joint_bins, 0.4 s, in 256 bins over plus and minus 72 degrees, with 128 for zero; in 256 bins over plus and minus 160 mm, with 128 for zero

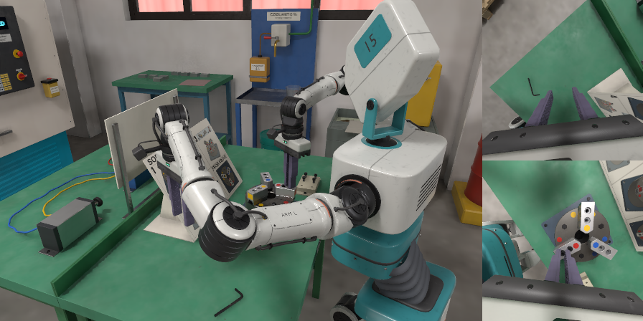R joints 125 7 -98 101 124 -82 17, 329 36 138, 0 0 -100, 95 -32 0, 10. L joints 136 74 -107 97 106 -115 -75, 380 441 198, 0 0 -100, 99 -16 0, 50. Torso joints 279. Base. Camera -234 885 697, 61 -67 -42, -74 -67 -2

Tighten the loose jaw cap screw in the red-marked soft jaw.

141 125 115 128 141 139 201 0 128 128 128 128 128 128 128 99 128 128 128 128
